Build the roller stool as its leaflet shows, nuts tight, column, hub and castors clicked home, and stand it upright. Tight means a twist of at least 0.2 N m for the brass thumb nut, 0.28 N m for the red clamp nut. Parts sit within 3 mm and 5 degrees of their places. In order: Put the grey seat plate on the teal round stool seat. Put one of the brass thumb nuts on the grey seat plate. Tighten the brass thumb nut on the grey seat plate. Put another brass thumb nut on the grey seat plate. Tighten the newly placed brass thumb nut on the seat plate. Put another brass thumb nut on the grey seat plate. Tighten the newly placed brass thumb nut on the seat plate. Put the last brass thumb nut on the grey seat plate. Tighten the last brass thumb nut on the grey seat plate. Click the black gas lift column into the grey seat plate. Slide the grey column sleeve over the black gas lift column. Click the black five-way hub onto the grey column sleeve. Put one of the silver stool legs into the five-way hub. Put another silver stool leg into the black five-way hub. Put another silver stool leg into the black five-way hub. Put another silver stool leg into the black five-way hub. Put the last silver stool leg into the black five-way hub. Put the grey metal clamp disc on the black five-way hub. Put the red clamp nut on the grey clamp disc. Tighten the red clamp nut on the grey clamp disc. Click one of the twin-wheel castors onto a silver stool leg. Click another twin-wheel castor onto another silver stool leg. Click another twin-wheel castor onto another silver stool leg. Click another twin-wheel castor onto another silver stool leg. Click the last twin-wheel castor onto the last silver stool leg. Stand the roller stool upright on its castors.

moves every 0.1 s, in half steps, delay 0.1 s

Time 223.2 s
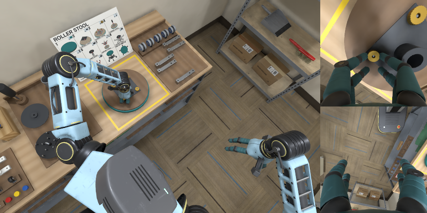C569 R596669268500600500414500552112t519434631i519566631m481566631r481434631e609648200 L471754358500600500518500598022t519519632i519480631m481484631r481517631e427641336

L485500478500648500500t500491496i500516494m500512495r500488495
L482500481500654500500
L479498485500654500500t500490497i500515495m500508497r500492497
L477498490500654500500m500504499r500496499
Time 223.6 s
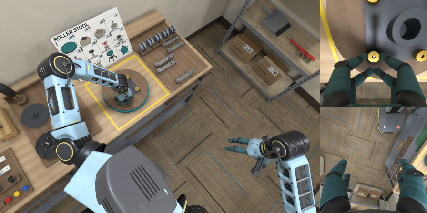C569 R596669268500600500414500552112t519434631i519566631m481566631r481434631e609648200 L469754355500600500591500542020t519518631i519482631m481494627r481507627e421642335

L474498495500654500500m500503499
L475498501500656500500
L477498507500656500500
L478498511500654500500
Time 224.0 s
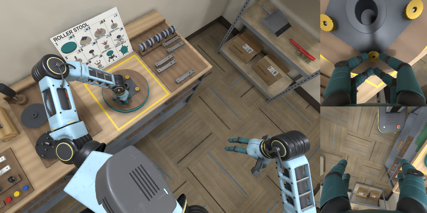C569 R596669268500600500414500552112t519434631i519566631m481566631r481434631e609648200 L465754354500600500594500465020t519518631i519482631m481494627r481507627e417643334

L482498516500654500500
L486498519500654500500
L491498521500656500500
L496498523500654500500
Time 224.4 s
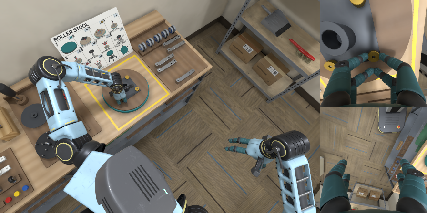C569 R596669268500600500414500552112t519434631i519566631m481566631r481434631e609648200 L463754357500600500532500405020t519518631i519482631m481494627r481507627e414645333

L500498515500606500500t500495498i500508497m500501499r500499499e519490505
L498498501502518499500t500500499i500500499m500501500r500500499e526480505
L498498490502440499500t500502500i500498500m500498500r500502500
L499498481500394500500t500504500i500496500m500496500r500504500
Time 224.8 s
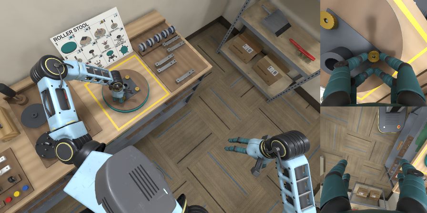C569 R596669268500600500414500552112t519434631i519566631m481566631r481434631e609648200 L462754359500600500492500400023t519519631i519480631m481493627r481508627e416643334

L503498480500376500500t500504500i500496500m500495500r500505500
L505500479500372500500i500496500
L508498482500372500500t500496500i500505500m500494504r500505504e520488503
L510500483500372500500t500496500i500504500r500503504e520490503
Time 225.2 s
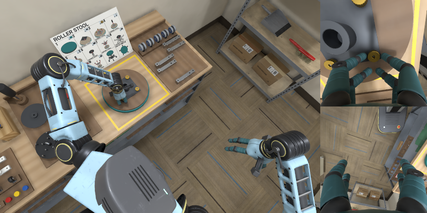C569 R596669268500600500414500552112t519434631i519566631m481566631r481434631e609648200 L463754356500600500553500415030t519523631i519477631m481489628r481512627e419641334

L512498487500394500500i500505500m500497503
L508498493500434500500t500501500i500505500
Lt500497499i500505498m500504498r500497499
L499500498500490500500t500493498i500510496m500510496r500492496
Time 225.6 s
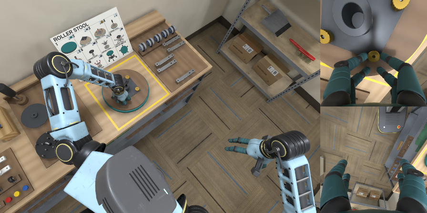C569 R596669268500600500414500552112t519434631i519566631m481566631r481434631e609648200 L465754355500600500589500455024t519521631i519480631m481485631r481515631e422639334

Li500510496
Lt500496499i500506498m500503499r500498499
Lm500499501
L497498499500508500500
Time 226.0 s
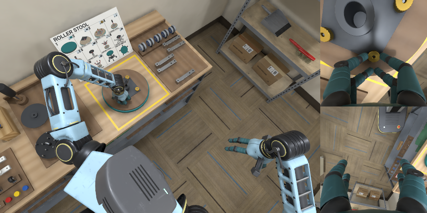C569 R596669268500600500414500552112t519434631i519566631m481566631r481434631e609648200 L465754355500600500590500457022t519520631i519481631m481492628r481509628e422639334

L494498500500542500500
L490498506500580500500
L487498510500610500500t500496499
L486498514500622500500t500495499i500508498m500502499r500498500
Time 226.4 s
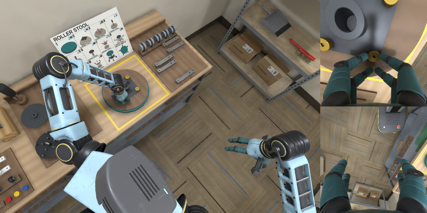C569 R596669268500600500414500552112t519434631i519566631m481566631r481434631e609648200 L464754355500600500575500434022t519519630i519481631m481491629r481510629e420640334

L490500517500628500500t500494498i500509497m500503498r500497499
L492500518500628500500t500493498i500511497m500505498r500495498
L497498519500628500500i500512496m500505498r500495498
L500498515500614500500t500494498i500509497m500503499
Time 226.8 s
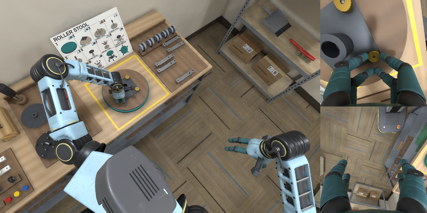C569 R596669268500600500414500552112t519434631i519566631m481566631r481434631e609648200 L462754359499600500502500400020t519519630i519482631m481494628r481508628e416643334

L500498504500542500500t500498499i500503499m500500499r500499500
L499498492500460500500t500501500i500498500m500498500r500502500
L499498481502400499500t500503500i500496500m500496500r500504500
L502500478502374499500t500504500i500496500m500495501r500506501
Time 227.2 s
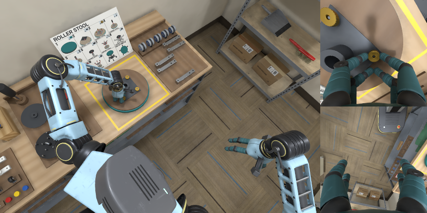C569 R596669268500600500414500552112t519434631i519566631m481566631r481434631e609648200 L462754359499600500494500400023t519520630i519481631m481493628r481508628e416643334

L506500478500366500500i500497500
L509500479500364500500t500501500
L512500482500362500500t500499500i500499500m500492501r500507501
L515500483500362500500t500499500m500490502r500508501
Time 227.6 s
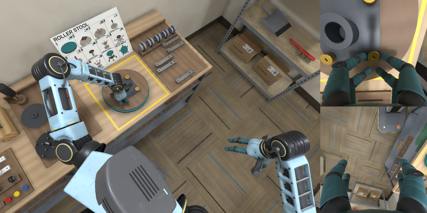C569 R596669268500600500414500552112t519434631i519566631m481566631r481434631e609648200 L464754356499600500566500425030t519523630i519477631m481488628r481513629e419641334

L516498487500362500500m500491502r500508502
L519498493500362500500m500494501e517500506
L520500496502362499500t500501500m500496501r500503501e513504506
L520500501502362499500t500501501e513506506
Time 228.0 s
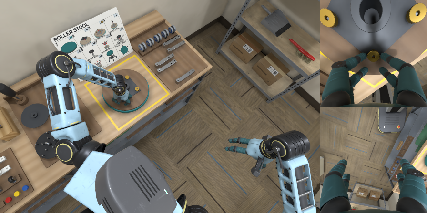C569 R596669268500600500414500552112t519434631i519566631m481566631r481434631e609648200 L467754354499600500600501495029t519522630i519477631m481479630r481521631e424638335

L519500505502364499500e509510505
L516498509500364500500r500501500
L515498511499364498500
L512498515500362500500t500494499i500504500m500504500r500496500e513508506
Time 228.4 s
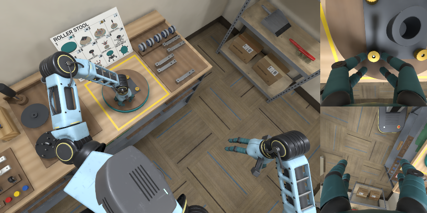C569 R596669268500600500414500552112t519434631i519566631m481566631r481434631e609648200 L470754355500600500566500575030t519523631i519477631m481477631r481523631e426640336

L509498518500362500500e509510505
L503500518500370500500t500495500i500504500m500505500r500496500e508506503
L499500513500408500500t500501500i500504500m500504500r500496500e510502503
L498500505502450499500i500504500m500504500r500496500e507500502
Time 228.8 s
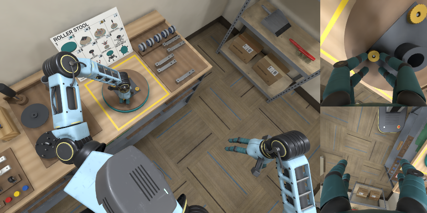C569 R596669268500600500414500552112t519434631i519566631m481566631r481434631e609648200 L472754358500600500505500600023t519520631i519480631m481481631r481519631e427640336

Lt500496499i500503499m500503499r500497499
Lt500491497i500508497m500507497r500493497
Lt500492498i500507498m500505498r500495498
Lt500492498i500508497m500505498r500495498
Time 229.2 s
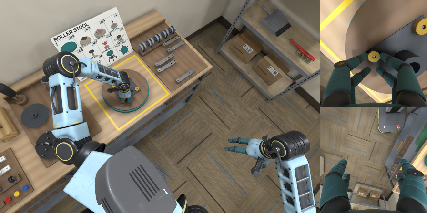C569 R596669268500600500414500552112t519434631i519566631m481566631r481434631e609648200 L471755359500600500491500600022t519520631i519481631m481487629r481513629e428640336

Lt500488496i500516494m500510496r500490496
Lt500482493i500525489m500518491r500482491
L499498496500508500500t500477490i500531484m500522488r500478488
L500498494500524500500m500518489r500482489
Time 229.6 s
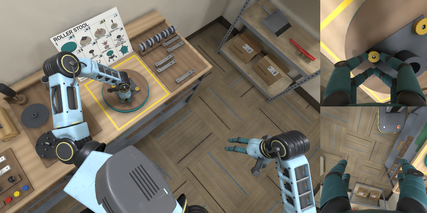C569 R596669268500600500414500552112t519434631i519566631m481566631r481434631e609648200 L471755359500600500492500600020t519518631i519482631m481494626r481506626e428640336

L499498492500538500500t500477490i500532483m500519489r500482489
L498498490500546500500
L498498490500548500500
L498498490500548500500
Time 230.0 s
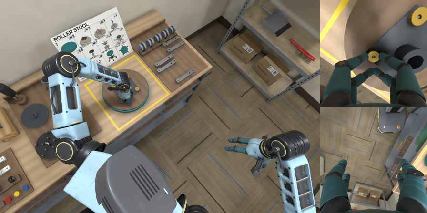C569 R596669268500600500414500552112t519434631i519566631m481566631r481434631e609648200 L471755358500600500516500599019t519518630i519482631m481495626r481505626e427641336

L498498490500548500500
L496498491500548500500
L496498491500548500500
L494498491500550500500
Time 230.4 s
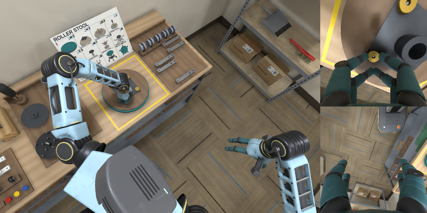C569 R596669268500600500414500552112t519434631i519566631m481566631r481434631e609648200 L471755357500600500543500590019t520517630i519483630m481495627r481505626e426641336

L494498491500550500500
L494498491500550500500
L494498491500550500500
L493498492500550500500
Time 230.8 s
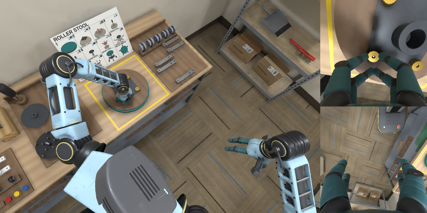C569 R596669268500600500414500552112t519434631i519566631m481566631r481434631e609648200 L470755355500600500567500574018t520517630i519482631m481495627r481505626e424641336

L493498492500550500500
L491498493500550500500
L493498494500544500500
L494498496500534500500
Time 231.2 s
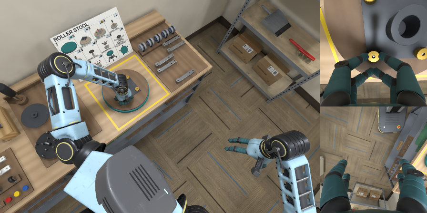C569 R596669268500600500414500552112t519434631i519566631m481566631r481434631e609648200 L469755355500600500585500553018t520517630i519482631m481495627r481505626e422642335

L496498495500524500500
L497498497500520500500
L497498497500518500500
L499498498500496500500
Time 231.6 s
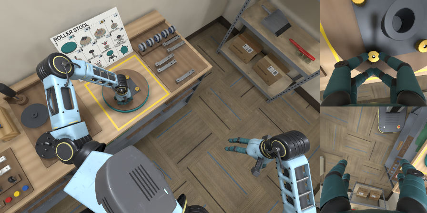C569 R596669268500600500414500552112t519434631i519566631m481566631r481434631e609648200 L469754354500600500590500543018t520517630i519482631m481495627r481505626e422642335

hold
Lt498478490i501532483
Li501532483
Li502532483
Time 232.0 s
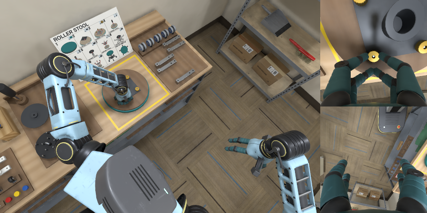C569 R596669268500600500414500552112t519434631i519566631m481566631r481434631e609648200 L469754355500600499589500546018t520517630i519482631m481495627r481505626e422642335

Lt499488495i501519492m500511494r500489494
Lt500499500i500502500m500501500r500499500
Lt500502500i500498500m500498500r500502500
Lt500504500i500496500m500496500r500504500
L499500498t500506500i500493500m500489501r500510501
Lt499507500i500493500m500487503r500513503
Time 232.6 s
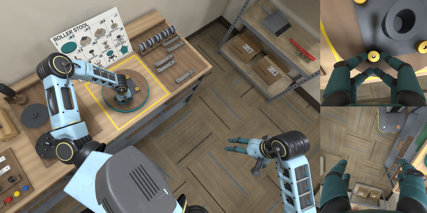C569 R596669268500600500414500552112t519434631i519566631m481566631r481434631e609648200 L469754354500600500589500546024t520520631i519480631m481492627r481508627e422642335

Lt499503500i500497500m500487503r500512503
Lr500509503
Lm500494502r500506502
hold
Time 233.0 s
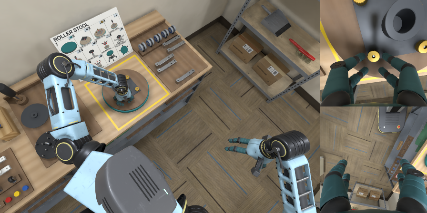C569 R596669268500600500414500552112t519434631i519566631m481566631r481434631e609648200 L469755354500600500589500545034t519525631i519475631m481478630r481521630e422642335

hold
hold
L493482498500496500500t500509500i500491500m500489500r500511500
L480464499500486500500
L442452501499460498500
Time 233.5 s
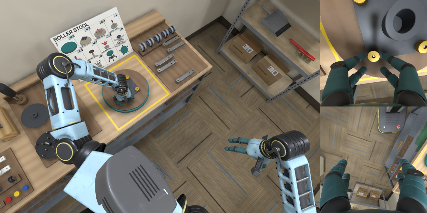C569 R596669268500600500414500552112t519434631i519566631m481566631r481434631e609648200 L469753354500600500589500546042t519529631i519471631m481472631r481528631e420641334

L403452500497432497500m500496500
L371454499497408497500
L357460496496396495500e377494413
L354464495496392495500e409472411
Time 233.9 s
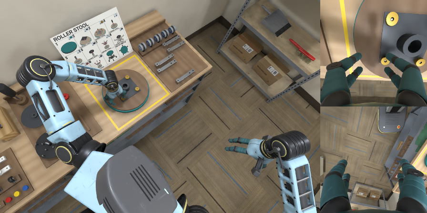C569 R596669268500600500414500552112t519434631i519566631m481566631r481434631e609648200 L456746355502600499570499572051t519534631i519466631m481466631r481534631e406639327

L353464493496390495500e445444416
L351462494496390495500e471430421
L347460498497388497500
L345460499499388496500
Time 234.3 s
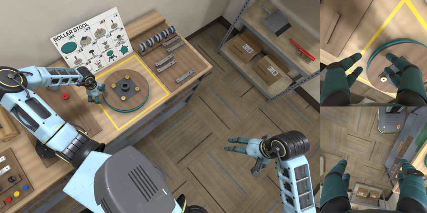C569 R596669268500600500414500552112t519434631i519566631m481566631r481434631e609648200 L429739354507600500507499600052t519534631i519466631m481466631r481534631e393628309

L343458500500388496500
L342458498502388495500
L342458498503388497500
L345460499503388497500
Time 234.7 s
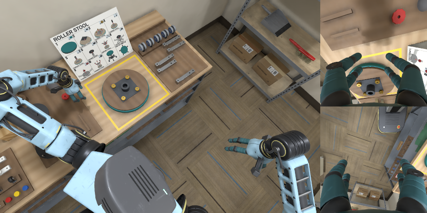C569 R596669268500600500414500552112t519434631i519566631m481566631r481434631e609648200 L406733354509599505452500588052t519534631i519466631m481466631r481534631e391623300

L347460498504388499500
L347460498504390499500
L347458498504390500500
L348458498504390500500
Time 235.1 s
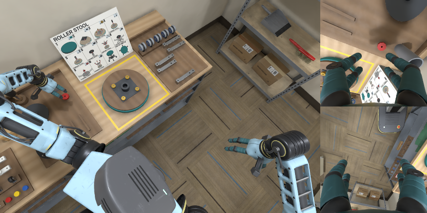C569 R596669268500600500414500552112t519434631i519566631m481566631r481434631e609648200 L380727354506599511409501540052t519534631i519466631m481466631r481534631e390620293

L348458498505390502500
L349460499505390502500
L351460499506390504500
L351460499506390504500
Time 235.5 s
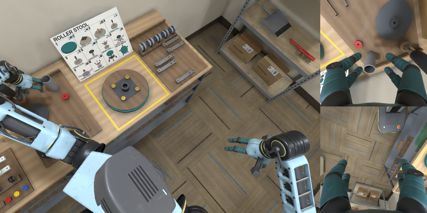C569 R596669268500600500414500552112t519434631i519566631m481566631r481434631e609648201 L351719354496599515405501470052t519534631i519466631m481466631r481534631e390621296

L352460500505390507500
L354464502505394507500
L366470499503402507500
L403490500502428506500
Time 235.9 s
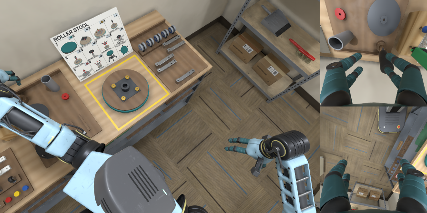C569 R596669268500600500414500552112t519434631i519566631m481566631r481434631e609648200 L330713354487598512435501424052t519534631i519466631m481466631r481534631e389627302

L445508498501458504500
L477514496
L492510497
hold
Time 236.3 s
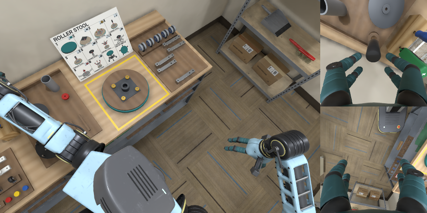C569 R596669268500600500414500552112t519434631i519566631m481566631r481434631e609648200 L317713354482598508463501407052t519534631i519466631m481466631r481534631e386638307

hold
hold
hold
hold
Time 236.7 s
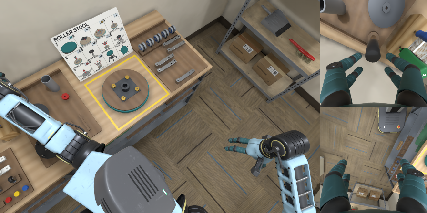C569 R596669268500600500414500552112t519434631i519566631m481566631r481434631e609648201 L317714354481598508463500407052t519534631i519466631m481466631r481534631e386638307

hold
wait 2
L503496497
hold
hold
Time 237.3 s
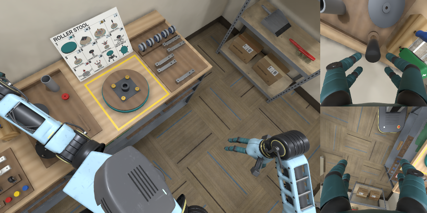C569 R596669268500600500414500552112t519434631i519566631m481566631r481434631e609648201 L317714354481598508463500407052t519534631i519466631m481466631r481534631e386637307

hold
L501516497
L502534499
L502548499
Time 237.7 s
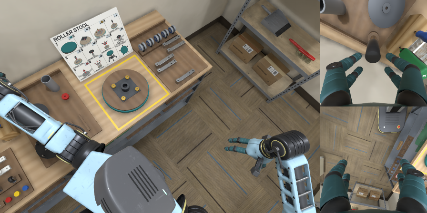C569 R596669268500600500414500552112t519434631i519566631m481566631r481434631e609648201 L317716354481598508463500407052t519534631i519466631m481466631r481534631e386639307

L502552499501500502500
L501548497
L501542497
L501530497
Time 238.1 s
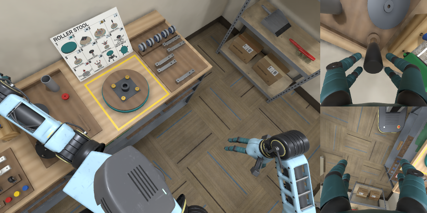C569 R596669268500600500414500552112t519434631i519566631m481566631r481434631e609648200 L317725354481598508463500407052t519534631i519466631m481466631r481534631e385643308

L501520497
hold
hold
hold
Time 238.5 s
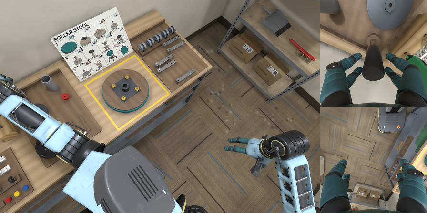C569 R596669268500600500414500552112t519434631i519566631m481566631r481434631e609648200 L317727354480598508463500407052t519534631i519466631m481466631r481534631e385644308

Lt500494500i500506500m500506500r500494500
Lt500488500i500512500m500512500r500488500
Lt500488500i500512500m500512500r500488500
Lt500488500i500512500m500513500r500488500
Lt500489500i500512500m500512500r500488500
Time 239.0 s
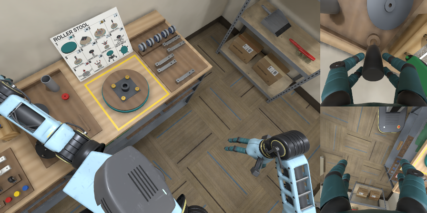C569 R596669268500600500414500552112t519434631i519566631m481566631r481434631e609648200 L317727354480598508463500407030t519523631i519476631m481476632r481524631e385644308

Lt500498499i500506498m500508497r500493498
Lt500493496i500515493m500518492r500484493
Lt500488494i500521490m500525488r500477489
Li500519491m500523490
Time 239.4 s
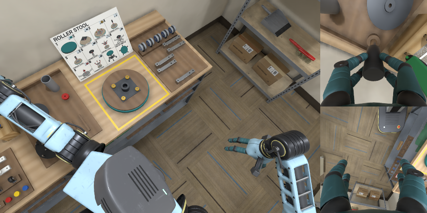C569 R596669268500600500414500552112t519434631i519566631m481566631r481434631e609648200 L317727354480598508463500407021t519519630i519482630m481479631r481522631e385644308

Li500517493
Lt499489496m500521491
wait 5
L500494496
hold
hold
hold
L501488497
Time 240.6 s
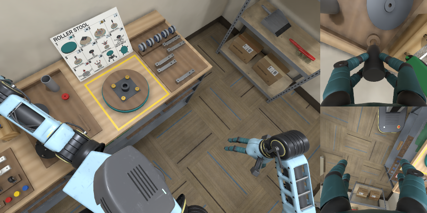C569 R596669268500600500414500552112t519434631i519566631m481566631r481434631e609648200 L317727354481598508463500407020t519518630i519482630m481479631r481521631e385644308

L501480497
L501466497t500488496i500519492m500523490r500476490
L503452497t500486494i500522490m500526488r500473487
L509436496500502500500t499484493i500525488m500529486r500470485
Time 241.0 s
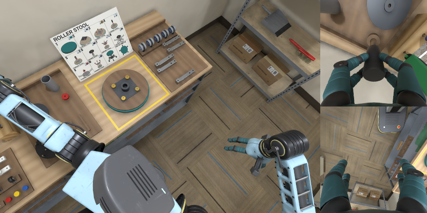C569 R596669268500600500414500552112t519434631i519566631m481566631r481434631e609648200 L317724354480598508463500407020t519518630i519482630m481480631r481521631e386642308

L523430497500506500500t499483493i500526487m500530485r500469484e512448487
L560438504500516500500t499484493e523424482
L603454511500530500500
L639468514500540500500
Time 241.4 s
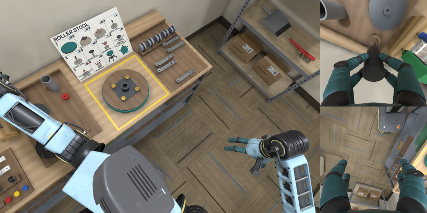C569 R596669268500600500414500552112t519434631i519566631m481566631r481434631e609648200 L322715355481598509458500409019t519518629i519482630m481480631r481520630e388634306

L657474517500546500500
L666478516499548498500
L666482518499548498500
L666482518499548498500
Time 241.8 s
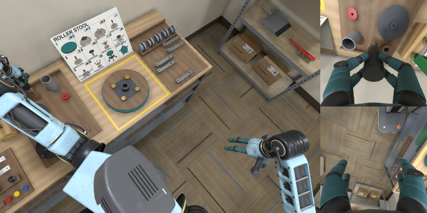C569 R596669268500600500414500552112t519434631i519566631m481566631r481434631e609648200 L351712360483598514434499425019t519517629i519482630m481480631r481520630e400615302

L666482518499550498500
L666482518499550498500e533462474
L666482516499550498500e508476467
L666480516501550497500e493488466
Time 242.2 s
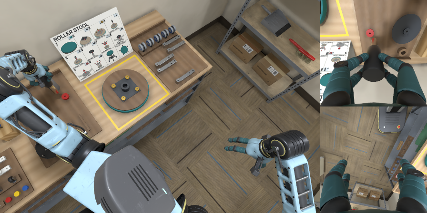C569 R596669268500600500414500552112t519434631i519566631m481566631r481434631e609648200 L379710364488598517415499447019t519517629i519482630m481480631r481520630e407607298

L664480519501548497500e486498475
L664480519501548497500e477510485
L665482521501550497500e465524499
L665480521501550497500e454540514
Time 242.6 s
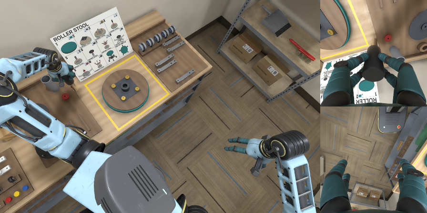C569 R596669268500600500414500552112t519434631i519566631m481566631r481434631e609648200 L406707367493598520404499472019t519517629i519482630m481480631r481520630e405607295

L665480521501550497500e448558531
L665478521502548499500e463560549
L663478521502548499500e493548565
L663480521501548497500e525530574
